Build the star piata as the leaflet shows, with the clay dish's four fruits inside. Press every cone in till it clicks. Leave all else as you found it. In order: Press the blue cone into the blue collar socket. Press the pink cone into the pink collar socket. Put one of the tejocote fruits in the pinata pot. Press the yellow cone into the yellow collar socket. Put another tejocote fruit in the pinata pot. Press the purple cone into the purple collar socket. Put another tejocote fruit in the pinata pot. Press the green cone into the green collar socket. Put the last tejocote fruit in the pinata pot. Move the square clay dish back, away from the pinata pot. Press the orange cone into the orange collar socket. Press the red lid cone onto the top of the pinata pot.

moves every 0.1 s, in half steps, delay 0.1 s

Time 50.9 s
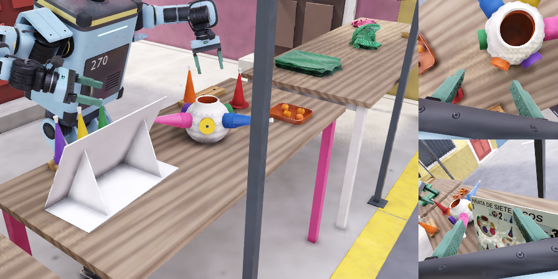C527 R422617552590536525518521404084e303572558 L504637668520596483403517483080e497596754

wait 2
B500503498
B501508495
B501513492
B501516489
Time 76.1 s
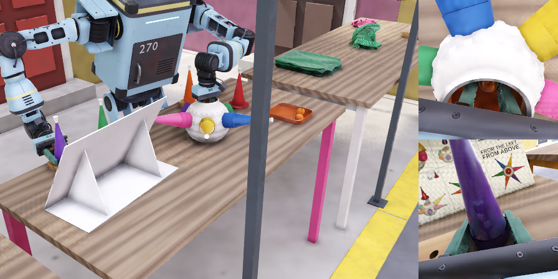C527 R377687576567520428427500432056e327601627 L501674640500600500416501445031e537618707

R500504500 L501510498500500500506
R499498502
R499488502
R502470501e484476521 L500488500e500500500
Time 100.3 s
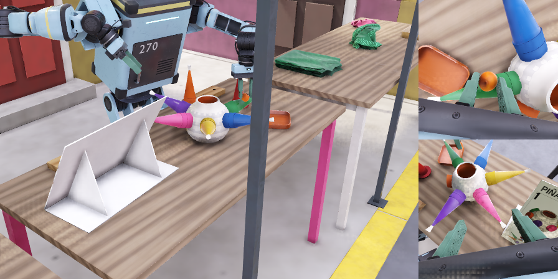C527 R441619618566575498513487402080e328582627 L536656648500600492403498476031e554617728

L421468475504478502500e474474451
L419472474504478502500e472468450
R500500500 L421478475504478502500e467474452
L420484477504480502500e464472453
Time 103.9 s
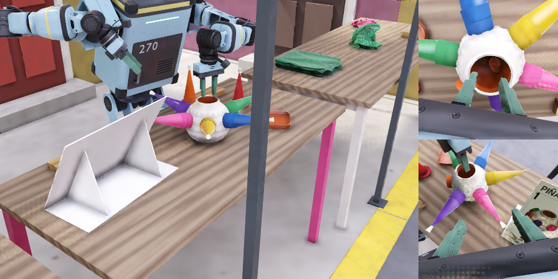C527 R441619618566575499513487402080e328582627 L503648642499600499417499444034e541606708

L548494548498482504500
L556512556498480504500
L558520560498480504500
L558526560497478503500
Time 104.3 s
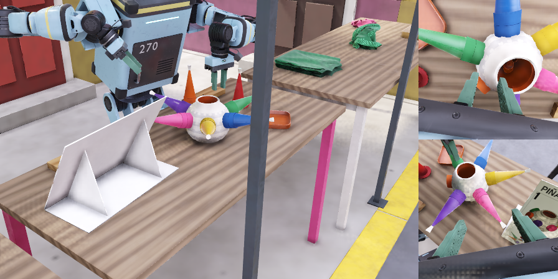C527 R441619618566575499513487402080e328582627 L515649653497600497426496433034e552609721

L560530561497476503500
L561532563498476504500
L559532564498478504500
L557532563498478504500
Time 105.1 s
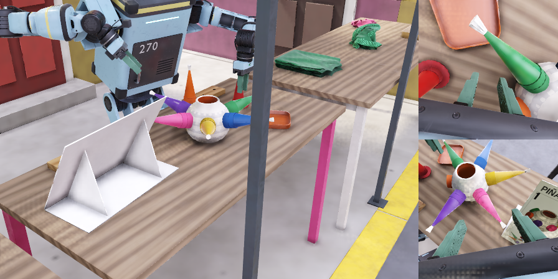C527 R441619618566575498513487402080e328582627 L538662677495600492452490413034e563616754

L563538540497478503500
L565540536497478501500
L566542534496476500500
L566542534496476500500
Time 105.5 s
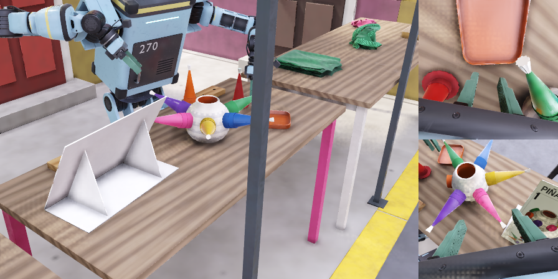C527 R441619618566576498513487402080e328582627 L552670686495599488467487406034e563618768

L564542534496478500500
L561538530496478500500
L556534528497480501500
L541526521498486499500
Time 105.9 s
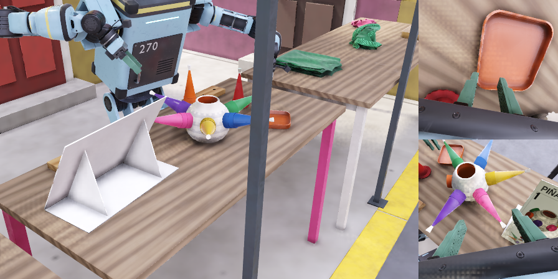C527 R441619618566576498513487402080e328582627 L567680693497599484485483402034e562620779

L526518514498492499500
L512510508
L504502502500498500500
hold
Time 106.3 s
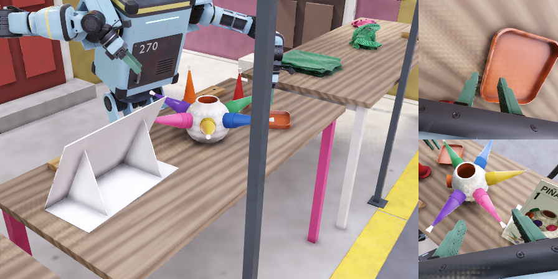C527 R441619618566576498513487402080e328582627 L570682695498598483489483402034e562620781

hold
L500506500500500500492e501494498
L501516498
L500528496
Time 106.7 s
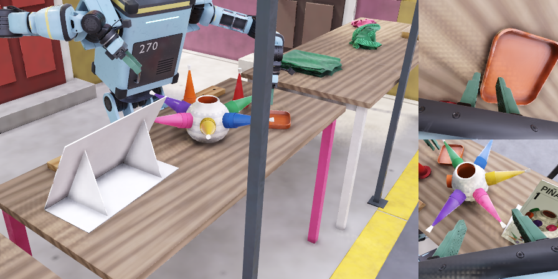C527 R441619618566576498513486402080e328582627 L571683695498598483490483402026e562620781

L498538495500500500496
L498536495
L498534495
L499526497
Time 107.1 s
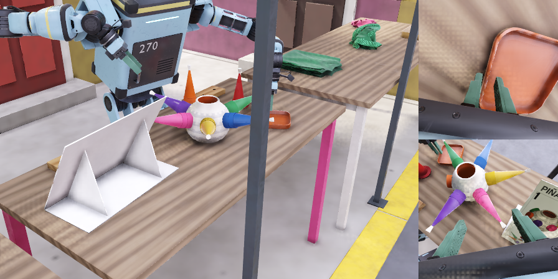C527 R441619618565576498513487402080e328582627 L570690694498599483490483402022e561622779

L499514497498500499478
L501508498
hold
L501504498
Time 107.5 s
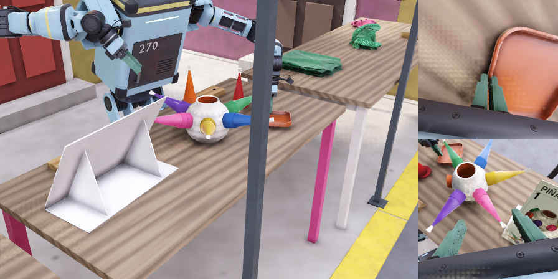C527 R441619618566576498513486402080e328582627 L570693694498598482490482402004e561624778

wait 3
L501502498
L503498499
L512496503500504500500
L523492508498510499500
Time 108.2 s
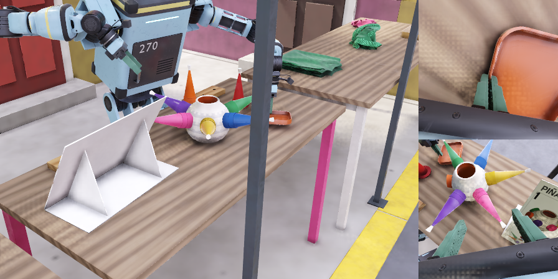C527 R441619618565576498513487402080e328582627 L570693694498599483490483402004e561624778

L536490512497516501500
L545494516497522501500
L550496521498524499500
L552496521498524499500
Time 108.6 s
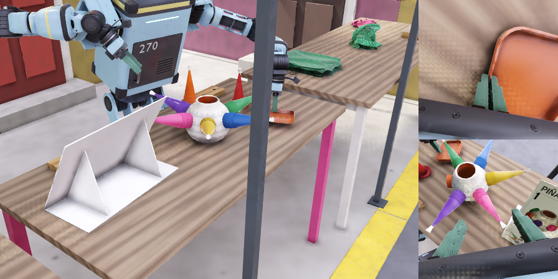C527 R441619618566576498513487402080e328582627 L577692697496599483478483404004e561623779

L554496520498524499500
L553498520498522499500
L552498521500522500500
L552498521500524500500
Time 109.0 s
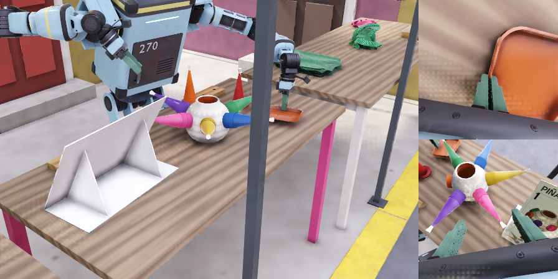C527 R441619618566576498513487402080e328582627 L589692701494598484461483410004e561621779

L551498519497524501500
L547500517497522501500
L535502514500516500500
L522506510500510500500
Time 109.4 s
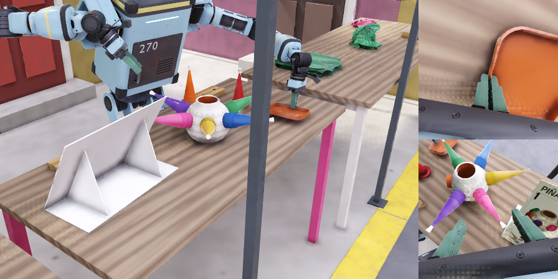C527 R441619618565576498513487402080e328582627 L601692706491598485444482419004e562621775

L509506504
L502506501
L500504500499502502500
hold
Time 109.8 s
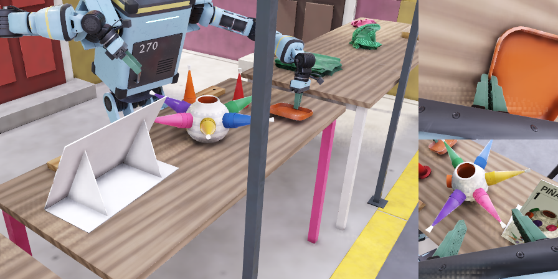C527 R441619618566576498513487402080e328582627 L603693707491599485442483421004e562622774

hold
L499504502502500501500
L500504500505500498500
L498504499509500495500
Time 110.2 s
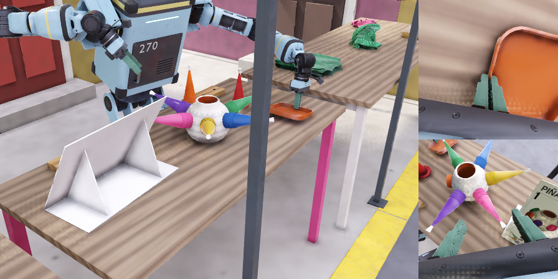C527 R441619618566576498513487402080e328582627 L603693707491599486441484421004e562622774

L498504499511500494500
L498502499511500494500
L498502499511500494500
L498502499511500496500
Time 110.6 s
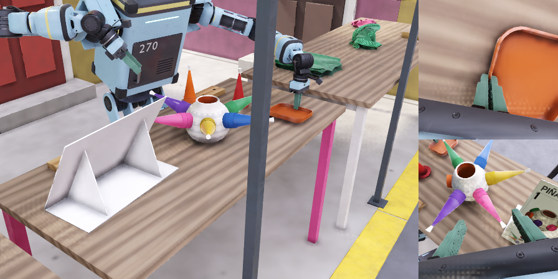C527 R441619618565576498513487402080e328582627 L603693707497600494441494420004e562621772

L500504500507500499520
hold
hold
hold
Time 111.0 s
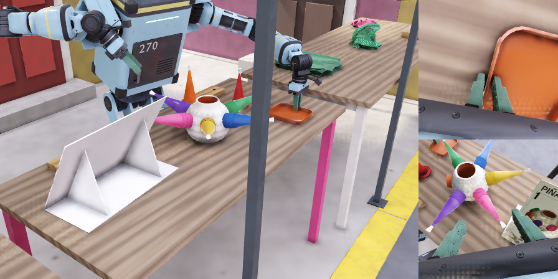C527 R441619618565576498513487402080e328582627 L603694707499600499441499420022e562621770

L498498499502500501507
hold
L500496500
L500486500
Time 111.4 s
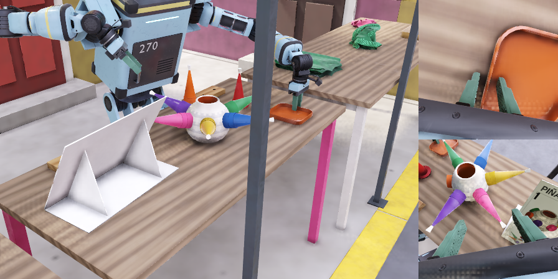C527 R441619618566576498513487402080e328582627 L602693706499600500441499420031e562621770

L500472500
L500450500497500501500
L501428498494498504540
L501408494488496508540
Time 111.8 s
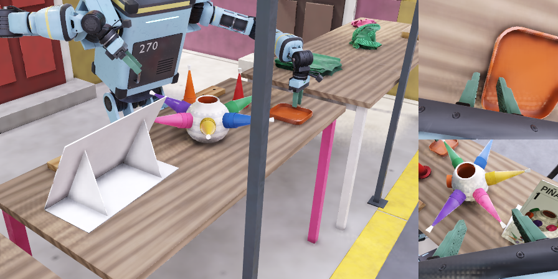C527 R441619618566576498513487402080e328582627 L602685706498600498441497420031e563617773

L501398494482496511540
L499392493474494513534
L497392492471492515500e504464535
L498392490470492517500
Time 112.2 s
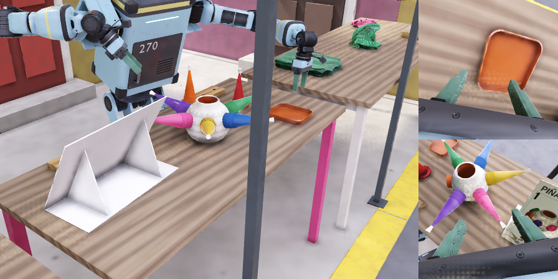C527 R441619618566576499513487402080e328582627 L602663705491598482445480419084e564610780

L498392490470494517500
L497400492471494515500
L499416493474494513500
L500440496482496510500
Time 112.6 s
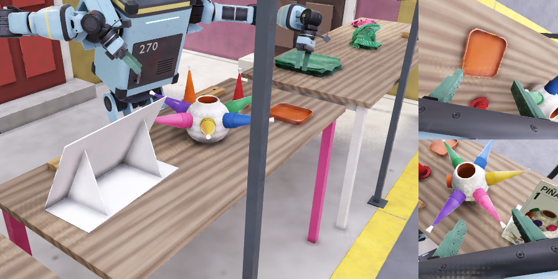C527 R441619618566576498513487402080e328582627 L601641703481590461452457424084e564605784

L499464497490498507500
L499484497
L499494497497500501500
L498500499
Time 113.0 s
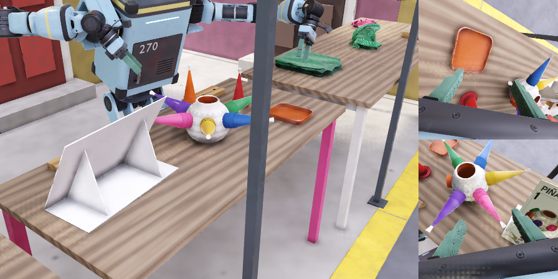C527 R441619618565576498513487402080e328582627 L601634703479587455455450426084e564604785

hold
hold
B495496500
B485489500
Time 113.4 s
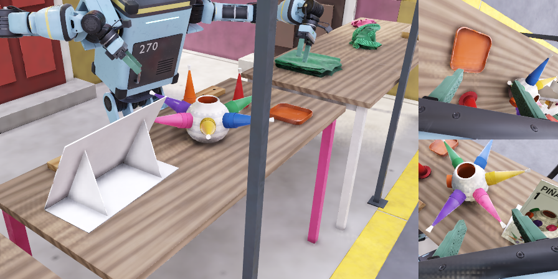C527 R441619618566576498513487402080e328582627 L601634703478586454455450426084e564604785

B474481500
L490492502 B466475499
B460470499
B457468499
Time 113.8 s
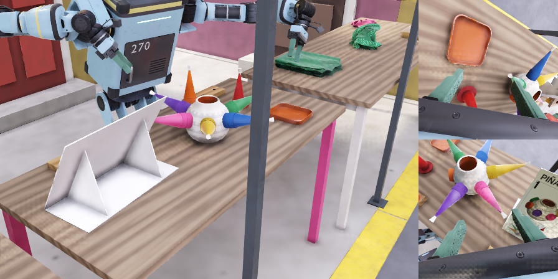C527 R426619620565576498513487402080e311582630 L587634705478586454455450426084e547604788

B457468500
B460470500
B465474499
B473480499
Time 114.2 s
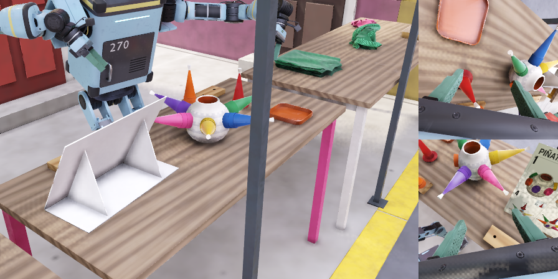C527 R403619624566575498513487402080e289582634 L564634709478586454455450426084e525604791

B482487500
B492494500
hold
hold
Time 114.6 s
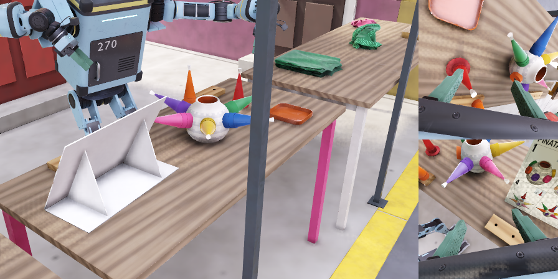C527 R395619626566575498513486402080e283582636 L556633711479586454454450426084e519604792

hold
hold
hold
hold
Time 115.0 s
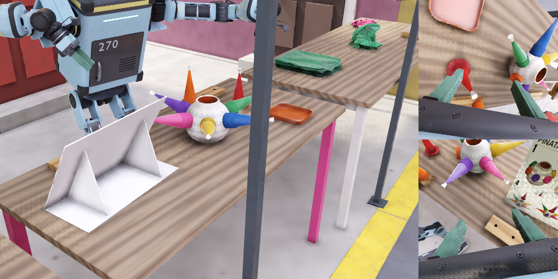C527 R396619626566576498513487402080e283582636 L557634710478586454454450427084e520604792

hold
R504502500502498496504
R510506502505496494500
R516514507508492486500
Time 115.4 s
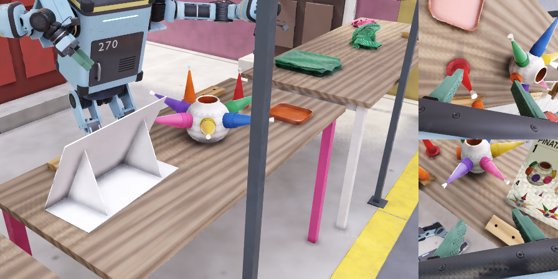C527 R396620626566575499513487402081e283582636 L557634710478586454455450426084e519604792

R523524513512488479500
R527530519514488473500
R532532526516488470500
R538536533515488467500
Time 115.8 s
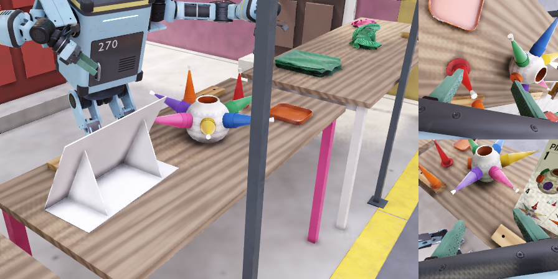C527 R402625629577562512520494402084e283585635 L557634710478586454454450427084e519604792

R544538538516490465500
R553540548516490465500
R560542558513492466500
R564542566512494468500
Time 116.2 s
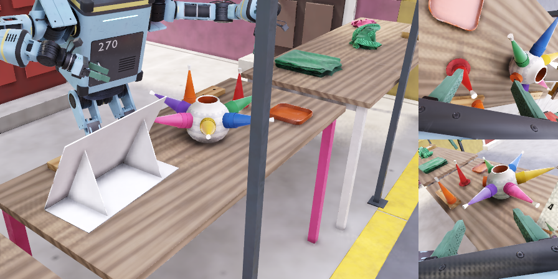C527 R410633637588542523526498404084e287593630 L556634710478586454454450426084e519604792

R563540570511498470500
R552532561509500475500
R538520552507502484500e548544476
R532516545506502487500e549526474
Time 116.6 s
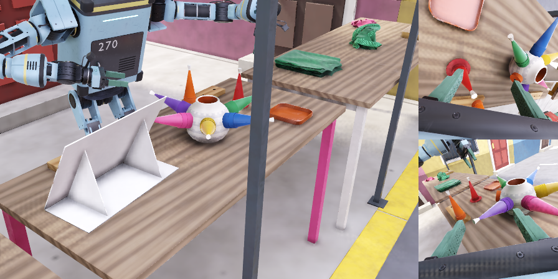C527 R423641651594520528529500404084e297613623 L557634710478586455454450426084e519604792

R537516550504502486500e557538475
R549518566505504485500e576560477
R559518579505506485500e597572480
R562518585502506490500e612572485
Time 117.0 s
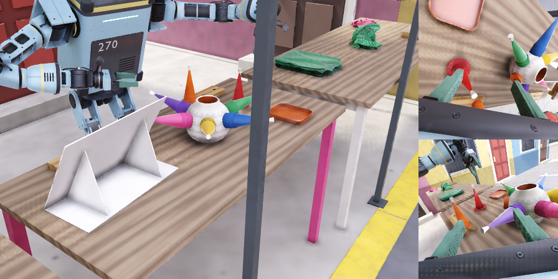C527 R433645665596507526526501404084e316626617 L556634710478586454454450427084e519604792

R561520584502506496500e617566494
R556518576500506500500e615556504
R555518573499508502500
R552520570498508505500
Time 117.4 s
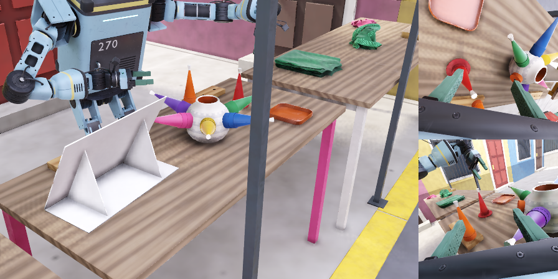C527 R446649682598504522522501402084e341640618 L557634710478586454454450426084e519604792

R549522566499510508500
R547528565499510508500
R548532563499510508500
R551538562500510511500e584542558
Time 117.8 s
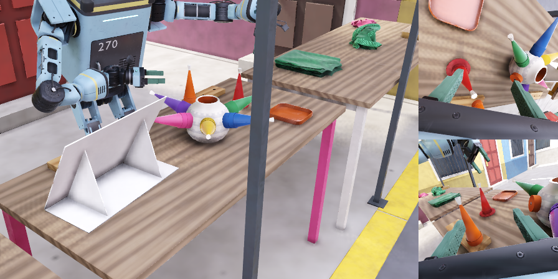C527 R457655697599509515515500401084e361651627 L557634710478586455454450426084e519604792

R551546562500510511500e577538563
R553550563498510510500
R550550560499510508500
R544544553500508509500
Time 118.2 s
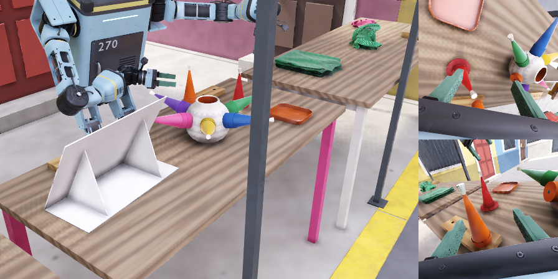C527 R467663709599515508508500400084e373657638 L557634710478586455454450426084e519604792

R537536545499506508500
R525522531499506506500
R514514517
R506506507
